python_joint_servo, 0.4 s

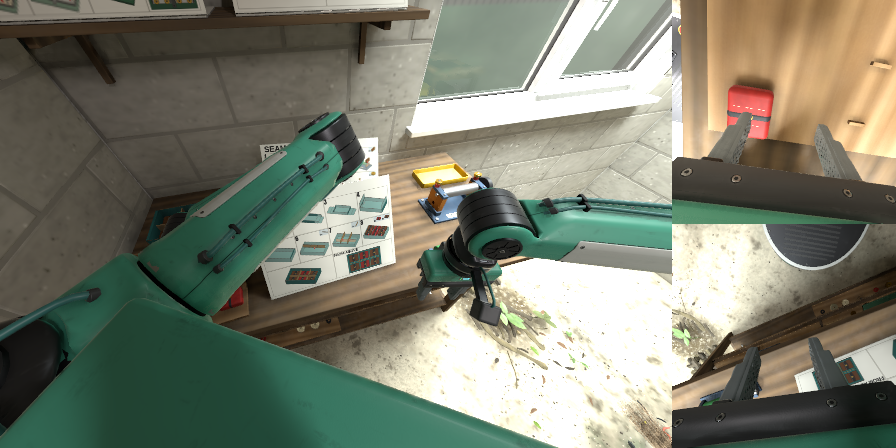R joints 94 38 -91 136 92 -89 79, 371 -113 1103, 0 0 -100, -32 95 0, 52. L joints 96 -19 125 133 111 62 8, 327 436 938, 0 1 -100, 81 58 1, 68. Torso joints 740. Base. Head 17 49. Camera 130 22 1529, 63 20 -75, 29 -96 0
right.servo_j([1.636, 0.665, -1.593, 2.374, 1.613, -1.549, 1.385])
right.gripper.move(0.052)
left.servo_j([1.667, -0.329, 2.186, 2.313, 1.932, 1.076, 0.145])
left.gripper.move(0.068)
torso.move(0.740)
base.move(0.000, 0.000, 0.000)
head.move(0.299, 0.848)

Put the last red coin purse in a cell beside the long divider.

right.servo_j([1.632, 0.666, -1.597, 2.374, 1.606, -1.547, 1.385])
left.servo_j([1.697, -0.345, 2.309, 2.398, 2.047, 1.023, 0.049])
torso.move(0.742)
head.move(0.301, 0.848)
